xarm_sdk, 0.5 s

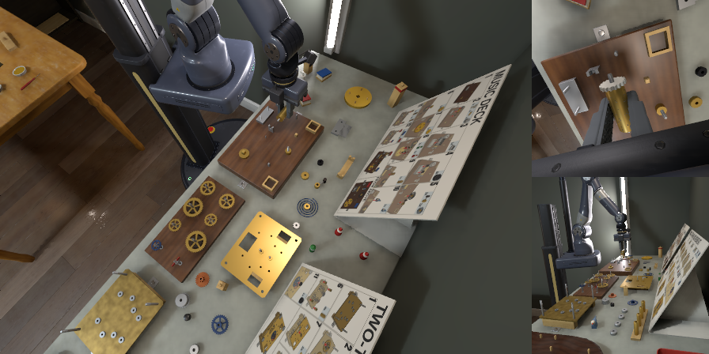R 346 -123 111, 2 -1 -100, 94 -34 2, 20. Base. Camera 470 -598 720, -18 39 -90, 96 27 -8
arm.set_servo_cartesian([345.5, -123.0, 110.9, 178.8, 0.4, 70.0])
arm.set_gripper_position(156)
base.move(0.0, 0.0, 0.0)

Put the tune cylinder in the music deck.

arm.set_servo_cartesian([316.9, -110.9, 87.5, 179.2, 0.3, 70.0])
arm.set_gripper_position(80)
base.move(0.1, 0.0, 0.0)
